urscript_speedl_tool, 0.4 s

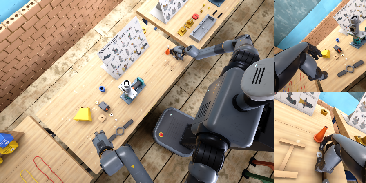R 320 1304 718, -10 99 -10, -53 3 85, 13, tips 18 26 108, 26 67 109, 6 44 75, -13 40 67. L -159 904 13, 0 100 0, 67 0 -74, 54, tips 17 -12 123, 27 -82 125, 6 -82 125, -13 -41 67. Base. Camera 1302, 0 96 29, 100 0 0

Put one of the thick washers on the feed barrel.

speedl(in_tool([0.000, 0.000, 0.000, 0.00, 0.00, 0.00]), a=5) # right
rq_move(241) # right
set_thumb([0.000, 0.003, 0.000]) # right
set_index([-0.001, -0.013, 0.000]) # right
set_middle([0.000, 0.000, 0.000]) # right
set_ring([0.000, 0.000, 0.000]) # right
speedl(in_tool([0.000, 0.000, 0.000, 0.00, 0.00, 0.00]), a=5) # left
rq_move(112) # left
set_thumb([0.000, 0.000, 0.000]) # left
set_index([0.000, 0.000, 0.000]) # left
set_middle([0.000, 0.000, 0.000]) # left
set_ring([0.000, 0.000, 0.000]) # left
set_base([0.000, 0.000, 0.000])
